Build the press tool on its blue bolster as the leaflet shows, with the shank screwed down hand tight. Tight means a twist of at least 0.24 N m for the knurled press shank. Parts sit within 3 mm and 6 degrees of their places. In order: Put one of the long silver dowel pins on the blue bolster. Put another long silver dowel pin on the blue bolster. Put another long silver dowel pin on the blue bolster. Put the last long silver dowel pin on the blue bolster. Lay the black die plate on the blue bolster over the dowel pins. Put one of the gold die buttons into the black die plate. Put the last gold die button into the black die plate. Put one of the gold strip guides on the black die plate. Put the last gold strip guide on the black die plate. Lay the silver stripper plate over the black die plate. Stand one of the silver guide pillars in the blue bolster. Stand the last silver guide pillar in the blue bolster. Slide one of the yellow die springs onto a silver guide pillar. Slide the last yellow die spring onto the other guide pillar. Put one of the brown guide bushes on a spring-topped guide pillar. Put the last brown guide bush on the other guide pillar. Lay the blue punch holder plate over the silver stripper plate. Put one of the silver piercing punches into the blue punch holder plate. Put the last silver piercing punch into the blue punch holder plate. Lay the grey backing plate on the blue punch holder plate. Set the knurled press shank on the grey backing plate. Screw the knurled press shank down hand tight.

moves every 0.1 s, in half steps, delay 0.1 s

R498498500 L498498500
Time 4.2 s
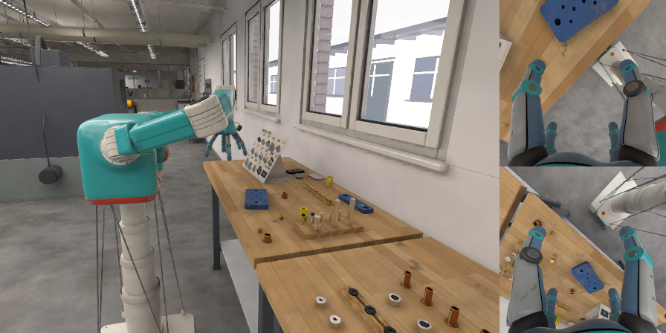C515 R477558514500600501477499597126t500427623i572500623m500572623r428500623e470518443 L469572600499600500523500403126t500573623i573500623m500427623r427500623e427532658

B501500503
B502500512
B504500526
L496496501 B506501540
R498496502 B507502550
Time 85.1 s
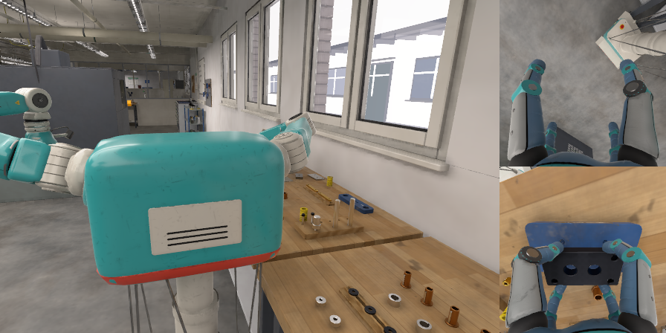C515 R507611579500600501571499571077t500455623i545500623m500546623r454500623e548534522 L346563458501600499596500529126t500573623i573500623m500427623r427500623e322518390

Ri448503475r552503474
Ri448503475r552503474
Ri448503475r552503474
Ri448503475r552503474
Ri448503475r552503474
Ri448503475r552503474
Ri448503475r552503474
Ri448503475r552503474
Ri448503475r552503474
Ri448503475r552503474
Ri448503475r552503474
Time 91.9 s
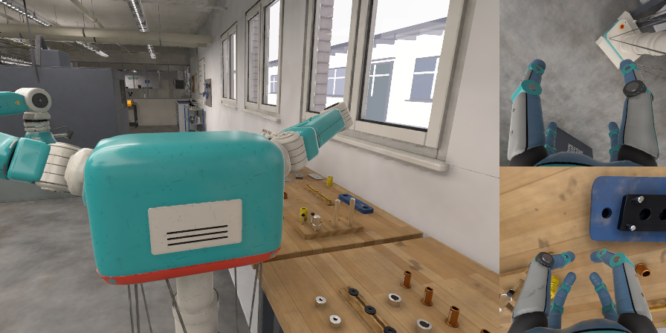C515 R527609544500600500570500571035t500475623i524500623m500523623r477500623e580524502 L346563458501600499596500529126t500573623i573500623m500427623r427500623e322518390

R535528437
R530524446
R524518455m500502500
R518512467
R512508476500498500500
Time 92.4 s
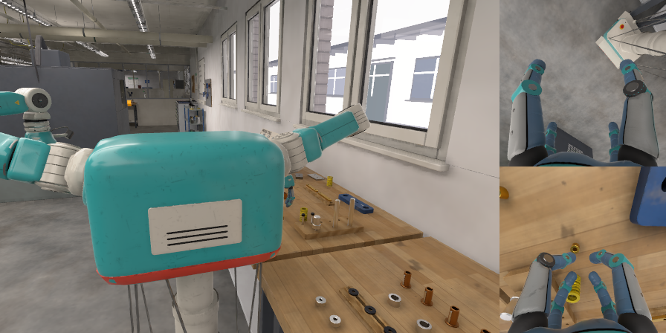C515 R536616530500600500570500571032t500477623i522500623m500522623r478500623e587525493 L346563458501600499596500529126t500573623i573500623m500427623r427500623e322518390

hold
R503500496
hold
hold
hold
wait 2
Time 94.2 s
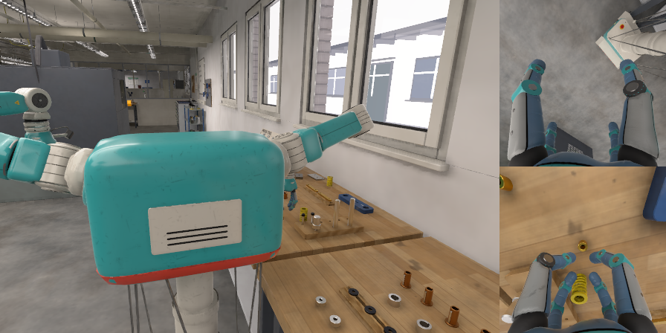C515 R536618527500600500570500572032t500477623i523500623m500523623r478500623e587525493 L346563458501600500596500529126t500573623i573500623m500427623r427500623e322518390

R482526501
R484528497
R490526498
R496522499
R498518498
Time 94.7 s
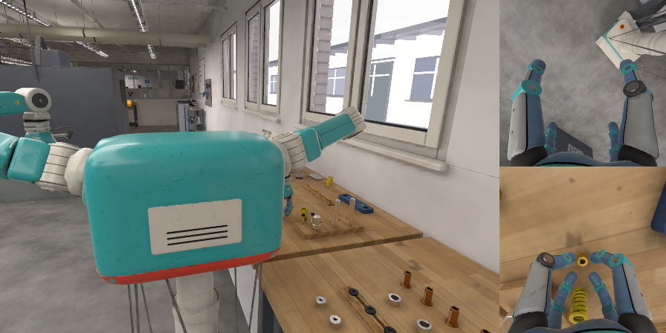C515 R533625528500600500570500572032t500477623i523500623m500523623r478500623e584528499 L346563458501600500596500529126t500573623i573500623m500427623r427500623e322518390

R500514498
hold
R502500500
R500498500t500504500i496500500m500496500r505500500
Rt500505500i495500500m500495500
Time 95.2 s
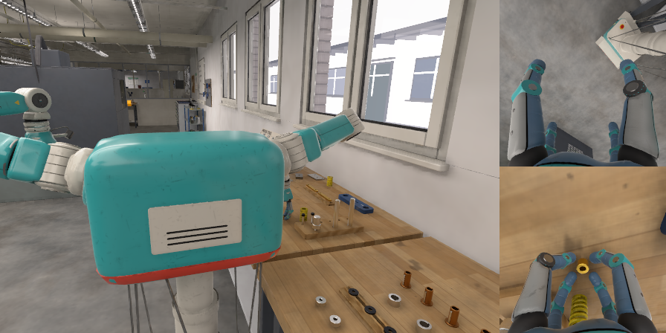C515 R533627528500600500570500572032t500477623i523500623m500523623r478500623e583529500 L346563458501600500596500529126t500573623i573500623m500427623r427500623e322518390

Rt500505500i495500500r506500500
Rt500505500i495500500m500495500r506500500
Rt500505500i495500500m500495500r506500500
Rt500505500i495500500m500495500r506500500
Rt500505500i494500500m500495500r506500500
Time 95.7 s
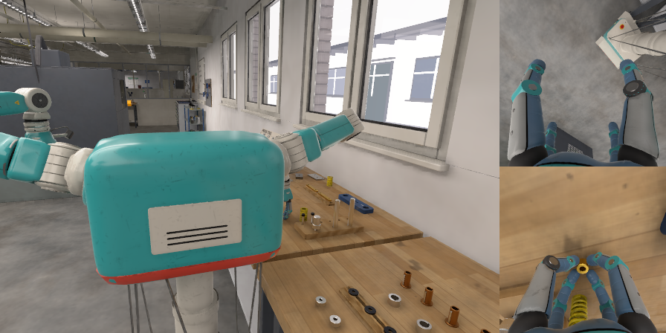C515 R533627528500600500570500572017t500485623i516500624m500516623r486500624e583529500 L346563458501600500596500529126t500573623i573500623m500427623r427500623e322518390

Rt500501499i498500499m500498499r503500498
Rt500506496i491500495m500491495r510500494
Rt500511493i484500490m500484490r517500489
Rt500514492i479500487m500481488r521500487
Ri480500488m500482489r520500488
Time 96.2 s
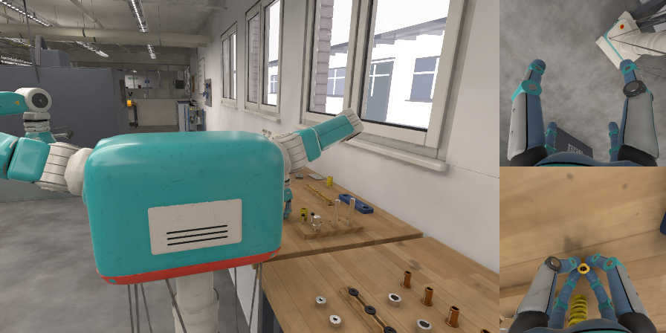C515 R533627528500600500570500572013t500487623i514500623m500513622r488500623e583529500 L346563458501600500596500529126t500573623i573500623m500427623r427500623e322518390

Rm500482490
hold
hold
R500474500500504500500
R501448506500510500500
R502430523500518500500
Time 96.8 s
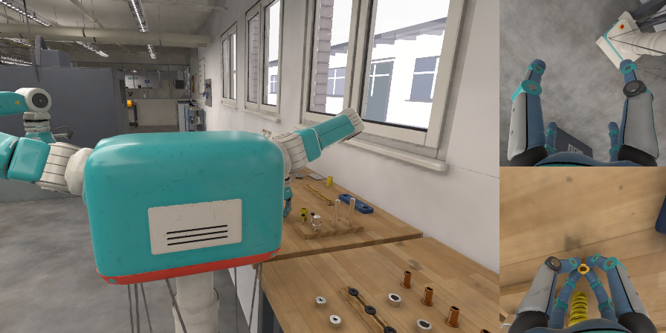C515 R533622528500600500572500569012t500487622i514500623m500513622r488500623e584527498 L346563458501600499596500529126t500573623i573500623m500427623r427500623e322518390

R501426543500524500500
R502442569500528500500
R502462592500530500500e468490531
R498478603500530500500e456498545
R488484603500530500500
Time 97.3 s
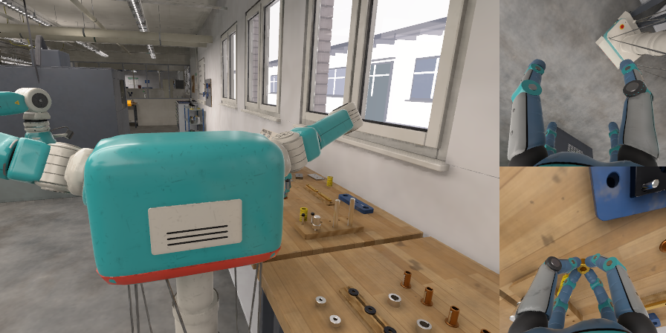C515 R533609549499600500588501548012t500487622i514500623m500513622r488500623e579524502 L346563458501600500596500529126t500573623i573500623m500427623r427500623e322518390

R475488597500530498500
R459490594502532498500
R443490585502532500500
R432490575500530500500
R429492567500528500500
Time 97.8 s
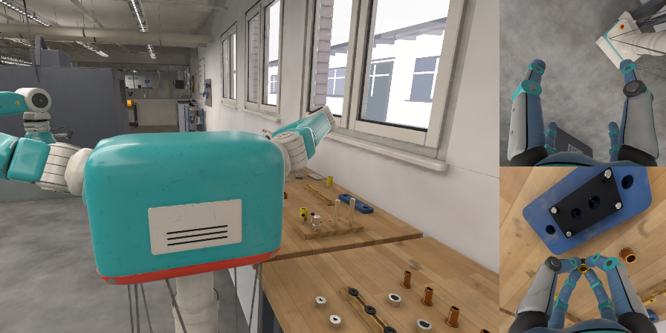C515 R518607575499600499598501518012t500487622i514500623m500513622r488500623e559529517 L346563458500600500596500529126t500573623i573500623m500427623r427500623e322518390

R433496557502526500500
R450512544502522498500
R467528529502518498500
R483534515502514500500
R493528505502510500500
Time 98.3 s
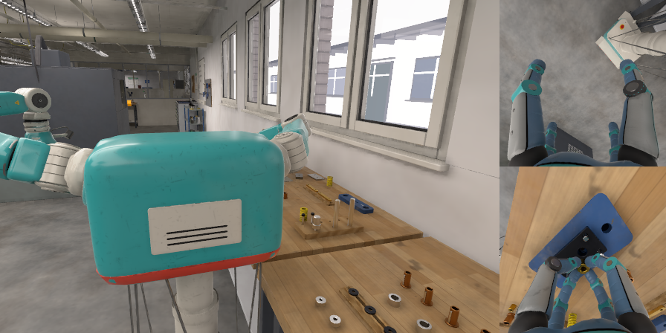C515 R508612584499600499600501501012t500487622i514500623m500513622r488500623e543537524 L346563458501600500596500529126t500573623i573500623m500427623r427500623e322518390

R498514500
hold
hold
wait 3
R500496498500502500500
hold
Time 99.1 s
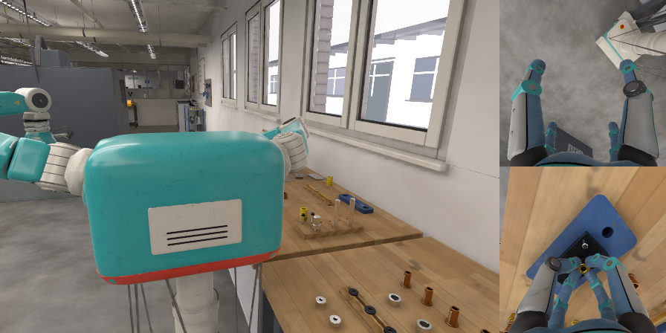C515 R507614584500600500600500499012t500487622i514500623m500513622r488500623e542538524 L346563458501600500596500529126t500573623i573500623m500427623r427500623e322518390

R502498498500500500500
hold
Ri480499488m501483490r519499489
hold
R500500498
R499504496502500500500
R499508496
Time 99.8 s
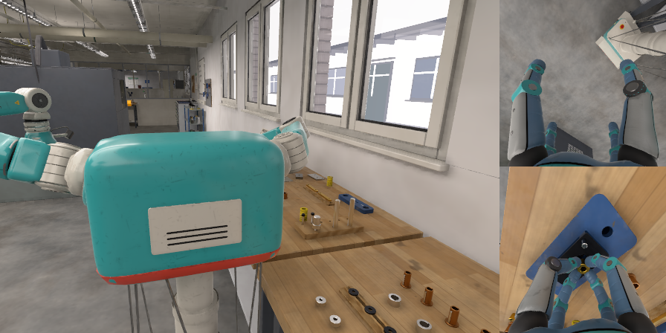C515 R508615584500600500600500498012t500487622i514500623m500513622r488500623e543539524 L346563458501600500596500529126t500573623i573500623m500427623r427500623e322518390

R501506496502500498500
R500506498
R500506498502500500500
R500508498
R500506498
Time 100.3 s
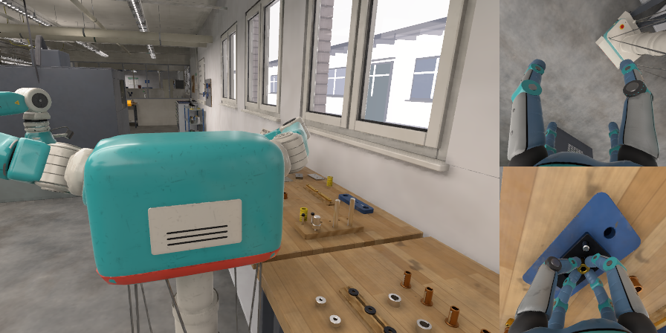C515 R507618583500600502600500499012t500487622i514500623m500513622r488500623e543539524 L346563458501600500596500529126t500573623i573500623m500427623r427500623e322518390

hold
hold
hold
Rt500507497i489499495m500491496r510499495
Rt500501500i499500500m500499500r501500500
Rt500498500i501500500m500501500r499500500
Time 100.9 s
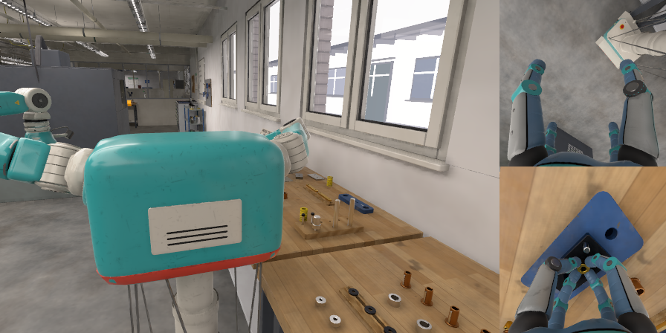C515 R507619583500600502600500498014t500487623i515500623m500514623r487500623e543540524 L346563458501600500596500529126t500573623i573500623m500427623r427500623e322518390

Rt500497500i502500500m500503500r497500500
Rt500496499i503500499m500503499r496500499
R502498500
Rt500498500r496500500
R500498498m500502500
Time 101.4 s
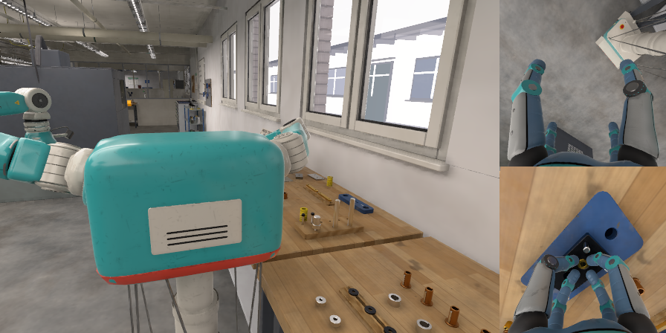C515 R508619584500600502600500498021t500482622i518500623m500517622r484500622e543540524 L346563458501600500596500529126t500573623i573500623m500427623r427500623e322518390

Rt500499501m500502501
Ri501500500
hold
Rt500499500
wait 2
R500474498
R499448494t500496500i504500500m500503500r495500500e507464497
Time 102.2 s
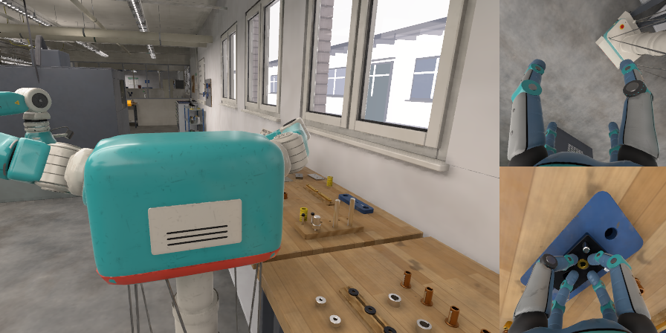C515 R508618583500600501600500499025t500481623i519500623m500519623r482500623e543539524 L346563458501600500596500529126t500573623i573500623m500427623r427500623e322518390

R498430477r496500500
R494432454500502500500m500503500
R492460428
R492492407498502500500
R491512399
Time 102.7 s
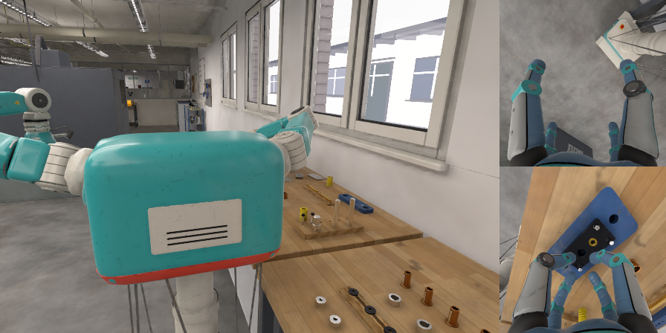C515 R506605569500600502600500497032t500477623i523500623m500522623r478500623e553526519 L346563458501600499596500529126t500573623i573500623m500427623r427500623e322518390

R489522399498502500500
R487526398
R487526400498502500500e516488489
R490524405e512490492
R491522413e509496495
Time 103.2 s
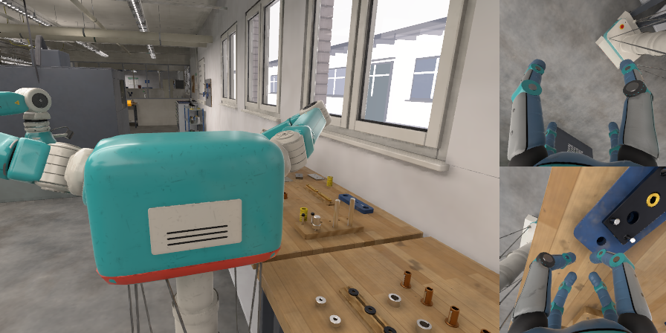C515 R503612542501600501600500496032t500477623i523500623m500522623r478500623e560522515 L346563458501600499596500529126t500573623i573500623m500427623r427500623e322518390

R493520426e507498497
R495516438498502500500
R496510455
R496506467
R499502482
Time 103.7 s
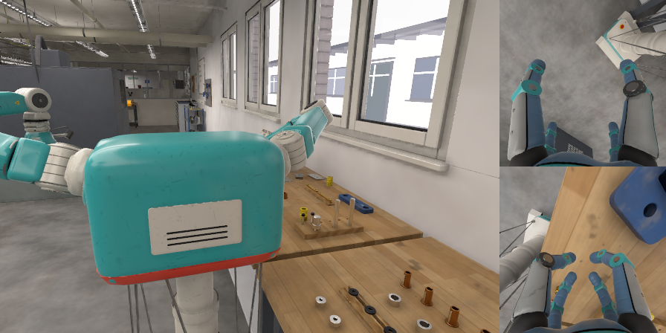C515 R501617527501600500600499495032t500477623i523500623m500522623r478500623e560523515 L346563458501600500596500529126t500573623i573500623m500427623r427500623e322518390

hold
R500498500
hold
B499500500
B491500499
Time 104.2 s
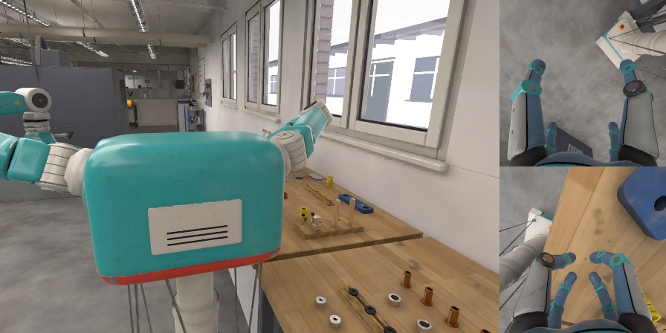C515 R501617526501600500600499495032t500477623i523500623m500522623r478500623e560523515 L346563458501600500596500529126t500573623i573500623m500427623r427500623e322518390

B476500497
B463500494
B454500493
B451500491
B456500491
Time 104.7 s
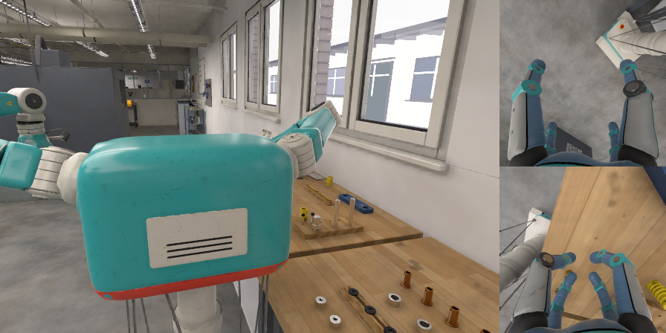C515 R508617506501600500600499494032t500477623i523500623m500522623r478500623e567523494 L352563439500600500596500528126t500573623i573500623m500427623r427500623e327518372

B467500492
B481500495
hold
hold
hold
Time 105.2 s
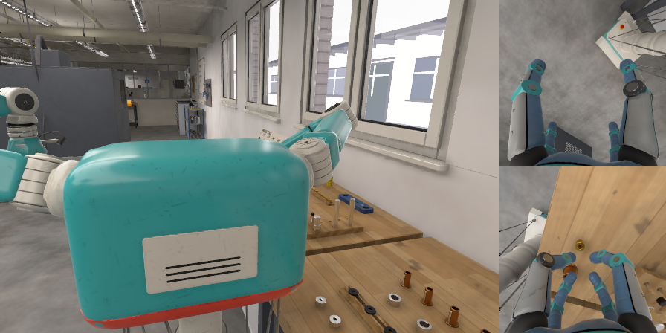C515 R512617497501600500600499492032t500477623i523500623m500522623r478500623e571523484 L355563433501600499596500527126t500573623i573500623m500427623r427500623e329518365

hold
hold
hold
hold
hold
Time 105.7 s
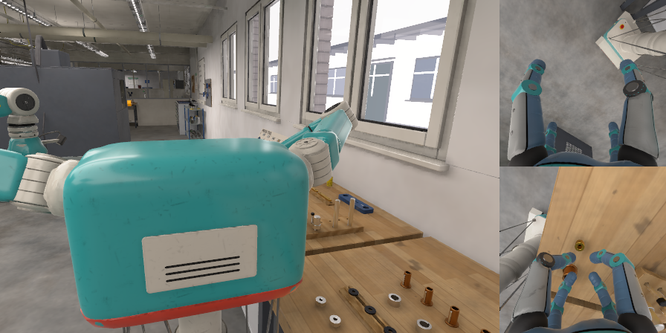C515 R512617497501600500600499492032t500477623i523500623m500522623r478500623e571523484 L355563433501600499596500526126t500573623i573500623m500427623r427500623e329518365

hold
B500500500
hold
hold
hold
